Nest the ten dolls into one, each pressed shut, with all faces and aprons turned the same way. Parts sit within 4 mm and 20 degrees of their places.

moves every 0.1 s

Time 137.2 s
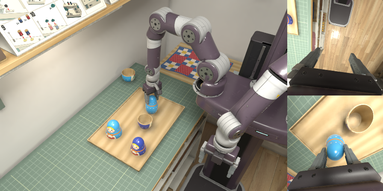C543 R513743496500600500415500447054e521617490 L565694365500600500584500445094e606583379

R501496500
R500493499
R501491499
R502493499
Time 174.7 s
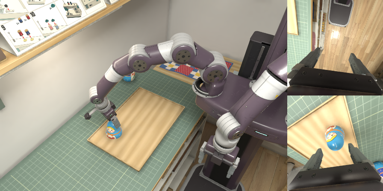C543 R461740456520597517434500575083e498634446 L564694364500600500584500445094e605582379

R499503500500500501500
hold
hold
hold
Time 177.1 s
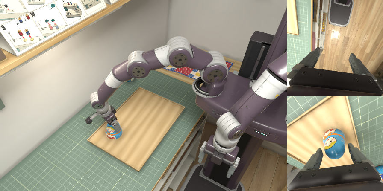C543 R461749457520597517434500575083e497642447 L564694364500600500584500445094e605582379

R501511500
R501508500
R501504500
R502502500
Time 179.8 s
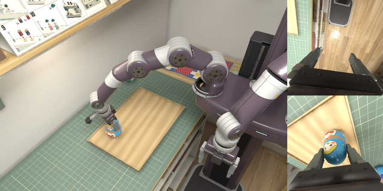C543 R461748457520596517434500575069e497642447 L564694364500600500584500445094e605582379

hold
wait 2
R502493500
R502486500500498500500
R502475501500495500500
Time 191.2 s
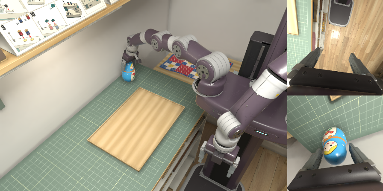C543 R477740571482597518429500430086e524654510 L565694365500600500584500445094e605582379

hold
R502492498
R503484496
R505473493
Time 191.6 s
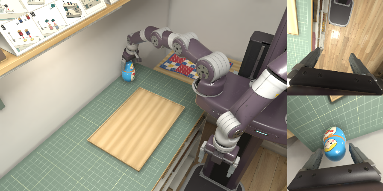C543 R477736571481596519429500430086e524650510 L565694365500600500584500445094e605582379

R508464490500500500508
R510458488
R512459485
R513461481
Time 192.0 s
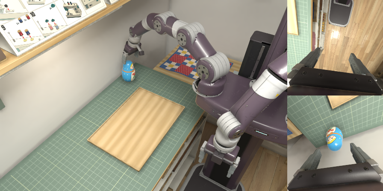C543 R481720566481596519429500430094e526629508 L565694365500600500584500445094e605582379

R515463477
R516467474
R517473473
R516480475
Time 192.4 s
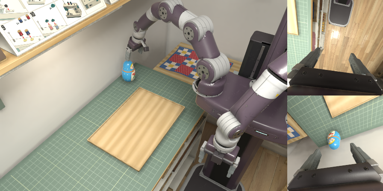C543 R487708557481596520429500430094e531611501 L565694365500600500584500445094e605582379

R514486478
R510491483
R507495489
R504497495
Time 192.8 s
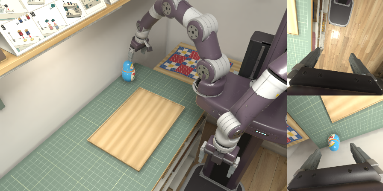C543 R491704550481596519429500430094e534604496 L565694365500600500584500445094e605582379

hold
hold
hold
R501499499
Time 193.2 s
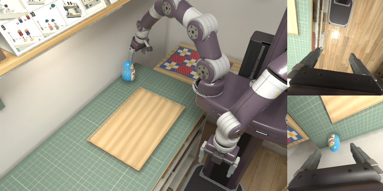C543 R491704549481596519429500430094e534604496 L565694365500600500584500445094e605582379

hold
hold
hold
hold
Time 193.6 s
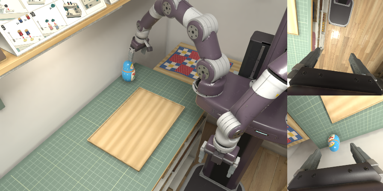C543 R491704549481596519429500430094e534604496 L565694365500600500584500445094e605582379

done
